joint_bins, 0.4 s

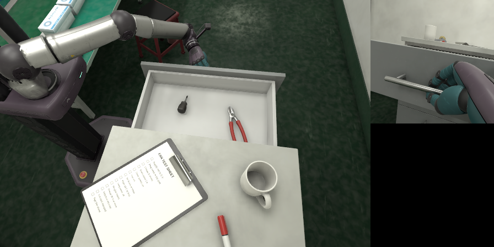R joints -41 94 14 31 93 -101 -22, 649 273 23, 61 -45 -65, 0 -82 57, 0, tips 17 50 121, 22 61 125, 4 46 123, -12 47 120, -27 57 109. Torso joints 655. Camera 682 -368 780, -12 44 -89, 99 16 -6

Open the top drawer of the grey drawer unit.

128 124 128 131 128 127 128 0 126 110 138 129 142 133 128 132 130 128 130 128 128 129 128 128
